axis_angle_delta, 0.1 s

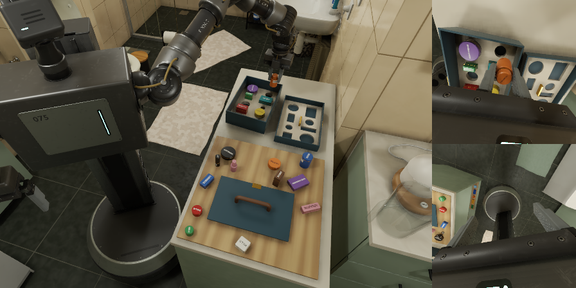R 371 -110 331, 0 0 -100, 0 -100 0, 110. L -144 753 127, 0 0 -100, 66 75 0, 31. Camera 741 224 868, -62 18 -77, 28 96 0

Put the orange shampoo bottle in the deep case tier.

right position: 0.0 0.0 0.0
left position: -1.3 -0.5 -0.9; rotation: -0.09 -0.15 0.99 0.9; gripper: 0.0
